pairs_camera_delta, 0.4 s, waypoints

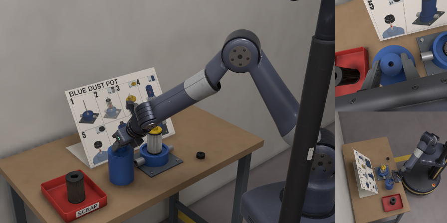R -161 115 1372, -46 46 76, 72 -30 63, 40. Camera 866, 2 -89 -45

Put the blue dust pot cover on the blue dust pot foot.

position x=+6 y=-145 z=-68 rotation rx=+0.0 ry=+0.2 rz=+0.1 grip=-10
